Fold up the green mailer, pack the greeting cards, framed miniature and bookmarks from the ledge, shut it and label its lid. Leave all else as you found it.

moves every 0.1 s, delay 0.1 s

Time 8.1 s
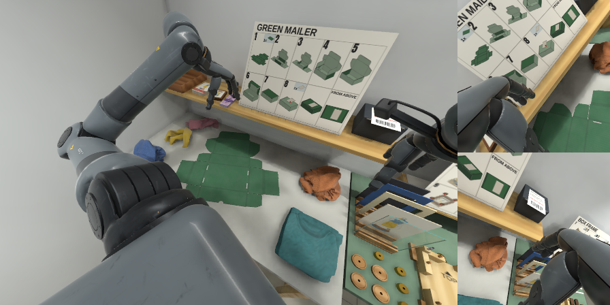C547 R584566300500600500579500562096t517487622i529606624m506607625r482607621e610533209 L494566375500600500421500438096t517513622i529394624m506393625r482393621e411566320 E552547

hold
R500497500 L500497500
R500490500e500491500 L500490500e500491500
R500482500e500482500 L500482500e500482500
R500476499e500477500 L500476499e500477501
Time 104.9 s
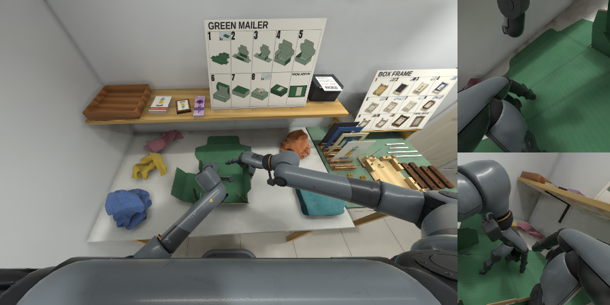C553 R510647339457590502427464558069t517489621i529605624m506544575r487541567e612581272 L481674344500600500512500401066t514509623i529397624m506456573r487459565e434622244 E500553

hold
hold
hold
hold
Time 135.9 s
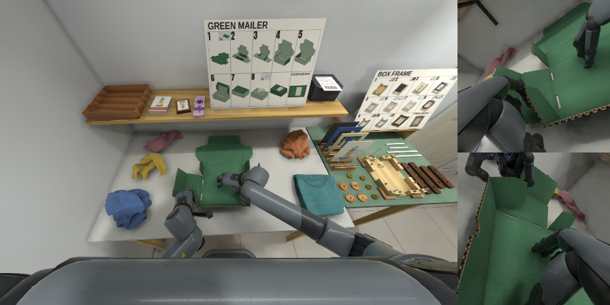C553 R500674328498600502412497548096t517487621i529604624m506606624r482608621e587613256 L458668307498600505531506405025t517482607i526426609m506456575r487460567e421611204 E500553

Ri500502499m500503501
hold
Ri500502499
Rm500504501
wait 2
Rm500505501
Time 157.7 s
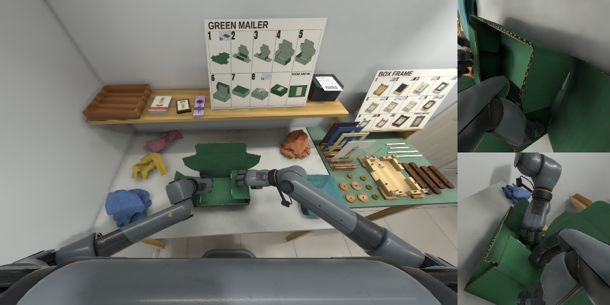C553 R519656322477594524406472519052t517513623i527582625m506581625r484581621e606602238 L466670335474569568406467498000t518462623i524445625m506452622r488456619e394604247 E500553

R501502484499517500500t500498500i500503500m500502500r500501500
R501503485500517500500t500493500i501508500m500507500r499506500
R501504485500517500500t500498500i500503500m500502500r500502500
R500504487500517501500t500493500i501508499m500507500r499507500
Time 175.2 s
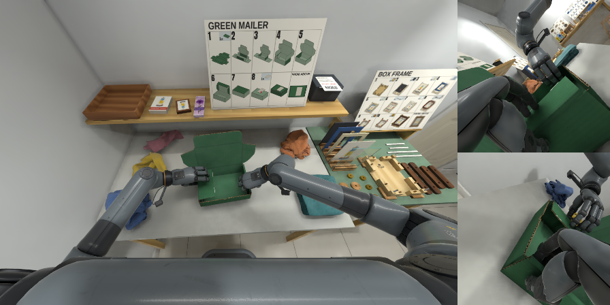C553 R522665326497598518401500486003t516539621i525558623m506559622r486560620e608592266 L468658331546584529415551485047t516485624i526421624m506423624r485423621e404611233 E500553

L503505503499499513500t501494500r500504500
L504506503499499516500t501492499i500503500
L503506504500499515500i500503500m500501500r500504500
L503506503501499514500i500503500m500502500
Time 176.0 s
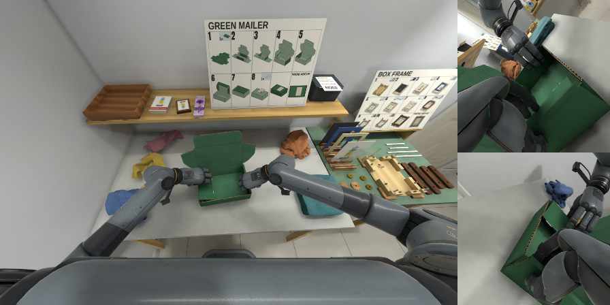C553 R522665326497598518401500486003t516539621i525558623m506559622r486560620e608592266 L468661331509594532403515483038t517480623i526425624m506426624r485429621e402610236 E500553

Lt500495500r500502500
Lt500493500i500503500m500502500r500502500
L500502502t500492499i500504499m500502500
L500503502501500501500t500490498i500505499m500503499r500502500
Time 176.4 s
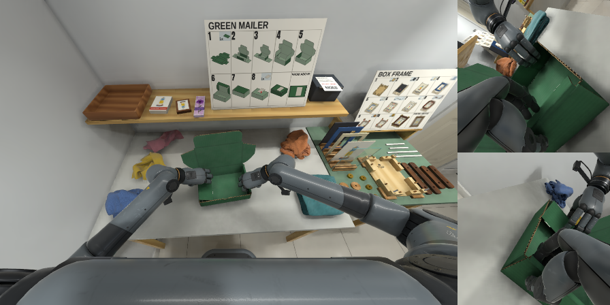C553 R523665326497598518401500486003t516539621i525558623m506559622r486560620e609592266 L468662331506594532402512483035t517479624i526427625m506428624r485431621e402610236 E500553

L499506502504500506500t500489498i500506499
L499509501507499510500t500489498i500506499m500502500
L498511501511499506500t501489498i500506499m500502500r500501500
L497511500514499501500t501489498i500506499m500503500r500502500
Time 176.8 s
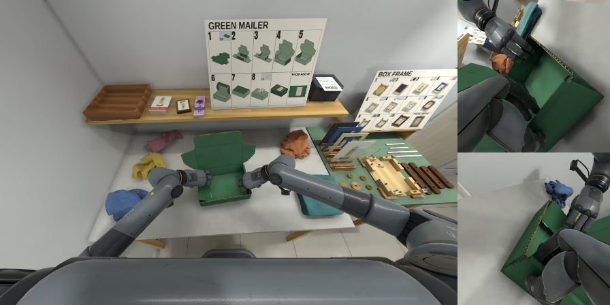C553 R523665326497598518401500486003t516539621i525558623m506559622r486560620e608592266 L467664331497591542402505483027t516474623i526431624m506431624r486433621e404611232 E500553

L497512499514500503500t502489498i500506499
L498511498513500508500t502489498i500506499m500503500r500502500
L498509499508500507500t502489498i500507499m500503500r500502500
R501510501 L497508500503500503500t502488497i500508498m500503499r500502500
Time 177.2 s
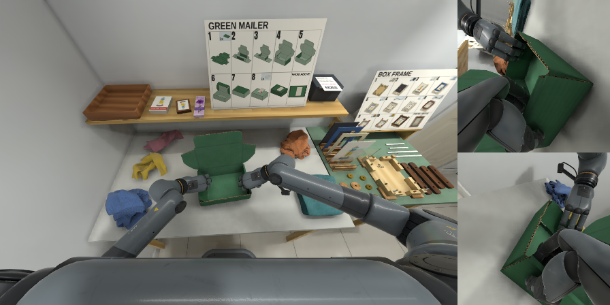C553 R522665326497598518401500486003t516539621i525558623m506559622r486560620e608592266 L466665331491581558401501483019t515470622i525433623m506435624r486435621e407612224 E500553

L496507501t503487496i499509498m500503499r500502500
Lt503486496i499510498m500503499r500502500
Lt503486496
Lt503485496i499512497m500503499
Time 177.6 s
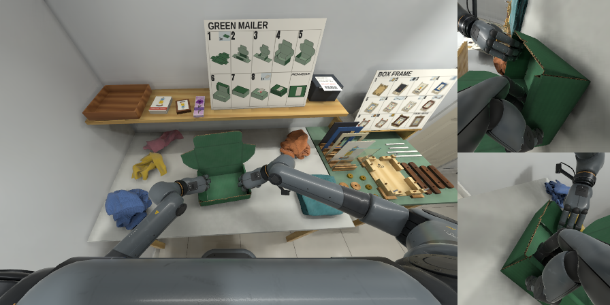C553 R522665326497598518401500486003t516539621i525558623m506559622r486560620e608592266 L465666331491580559401501484016t515468622i525434624m506437623r486437621e407611223 E500553

Lt504484495i499513496m500504499r500501500
Lt504483494i499514496
Lt505482494m500505499r500502500
Lt505481494i499515496
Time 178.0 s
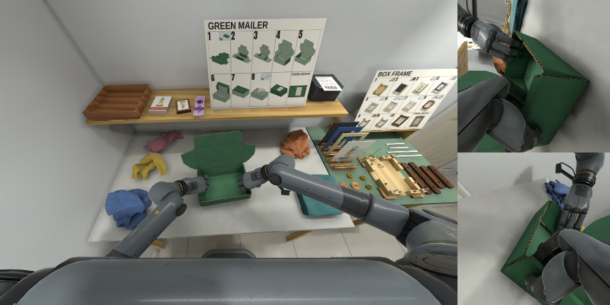C553 R522665326497598518401500486003t516539621i525558623m506559622r486560620e608592266 L465666331491580559401501483014t515467622i525435624m506438623r486439621e407611223 E500553

L498506502t505480493m500505498
L498506502500500501500t505478492i499516495m500506498r500501500
L498508501505500502500
L498510500510500503500t506476491i499517494m500507497
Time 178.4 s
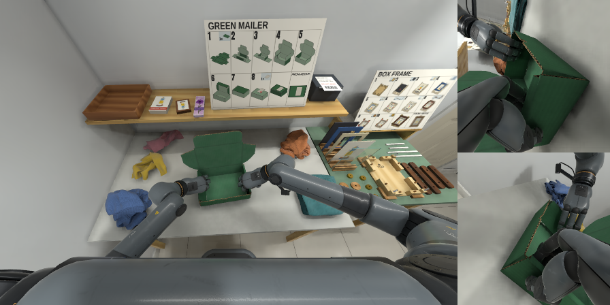C553 R522665326497598518401500486003t516539621i525558623m506559622r486560620e608592266 L465666331491578562401501484013t514466622i525436624m506439623r486440621e407611222 E500553

L498511500512500503500
L499512500512500503500t507475490i499518494m500508497r500501500
L500511501507500502500
Lt508473489i499517494
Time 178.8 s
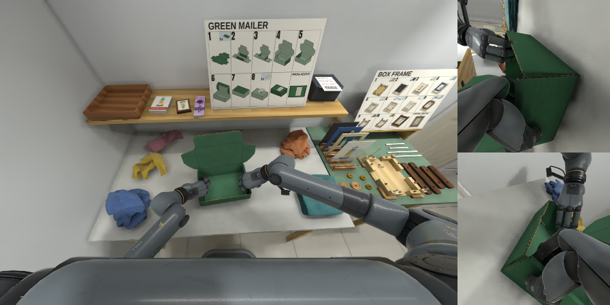C553 R522665326497598518401500486003t516539621i525558623m506559622r486560620e608592267 L465667331488567574401501484009t513465622i525439623m506441623r486441621e411612216 E500553

hold
L499508502499500501500t509471487i499516494m500507497
hold
hold
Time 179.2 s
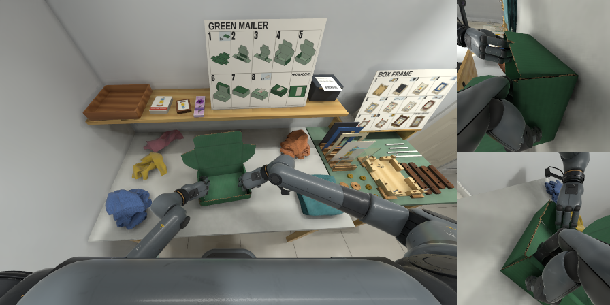C553 R522665326497598518401500486003t516539621i525558623m506559622r486560620e608592266 L465667330488566574401501483009t513465622i525439623m506441623r486441621e412612215 E500553

hold
hold
L499505502t510471487i499517494m500508496
R502510501 L499503502
L500501502
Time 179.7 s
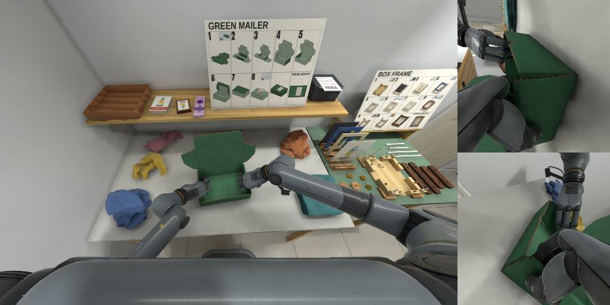C553 R522665326497598518401500486003t516539621i525558623m506559622r486560620e608592266 L465666330488567574401501484008t514465622i525439624m506441623r486441621e411612215 E500553

R501510501 L500500502
hold
hold
hold
Lt504485495i499509497m500504498
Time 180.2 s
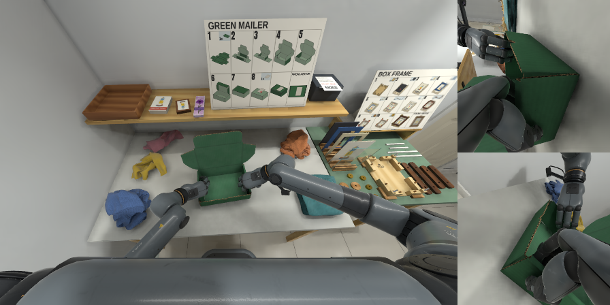C553 R522665326497598518401500486003t516539621i525558623m506559622r486560620e608592266 L465666330488567573401500484008t515464622i525439624m506441623r486441621e411611215 E500553

Lt499500500i500501500m500501500
Lt500501500i500499500m500499500r500499500
L499501502t500501500i500499500m500498500r500498500
Lt501500500i500499500m500498500r500497500
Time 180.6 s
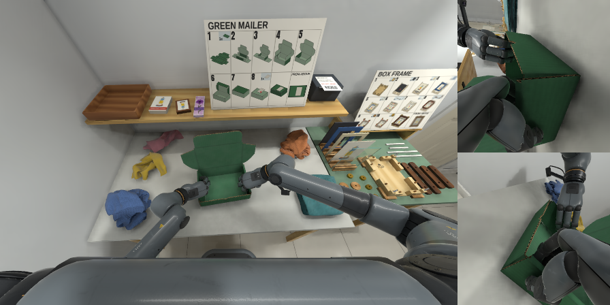C553 R522665326497598518401500486003t516539621i525558623m506559622r486560620e608592266 L465666330488567573401500484014t515468623i525436624m506439623r486440621e411612215 E500553

Lt500501500i500498500m500497500r500496500
Lt501506500i500496500m500495500r499493500
Li500495500m500495501
Lt502505501i500496500
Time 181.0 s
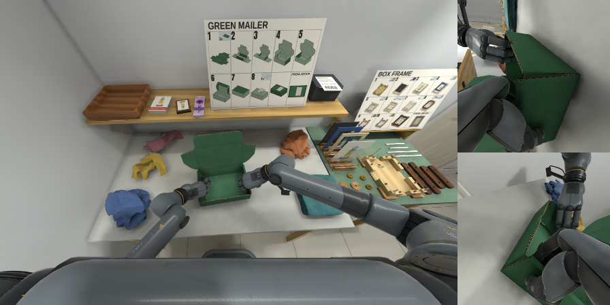C553 R522665326497598518401500486003t516539621i525558623m506559622r486560620e608592266 L465666330488567573401500484024t515472623i526431625m506434624r486433621e411611215 E500553

Li500497500r500498500
L500502501497500499500
L501502501492500499500
L502502502488500498500i500501500
